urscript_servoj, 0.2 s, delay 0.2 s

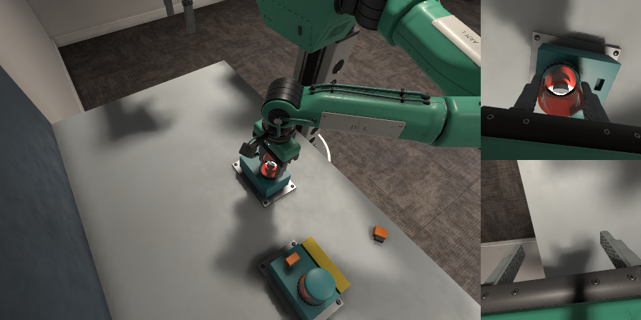R joints 97 38 -77 123 -76 101 -94, 439 -122 260, 0 0 -100, 0 100 0, 110. L joints 84 70 -91 122 84 -85 -130, 469 338 88, 0 0 -100, -5 -100 0, 54. Torso joints 641. Camera 751 578 621, -35 -46 -82, -80 60 1
servoj([1.6870, 0.6684, -1.3491, 2.1425, -1.3325, 1.7667, -1.6339]) # right
rq_move(0) # right
servoj([1.4591, 1.2167, -1.5964, 2.1292, 1.4688, -1.4773, -2.2769]) # left
rq_move(129) # left
set_torso([0.641])

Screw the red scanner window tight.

servoj([1.6884, 0.6677, -1.3482, 2.1427, -1.3311, 1.7673, -1.6328]) # right
servoj([1.4509, 1.2200, -1.5864, 2.1300, 1.4699, -1.4814, -2.7895]) # left
rq_move(152) # left
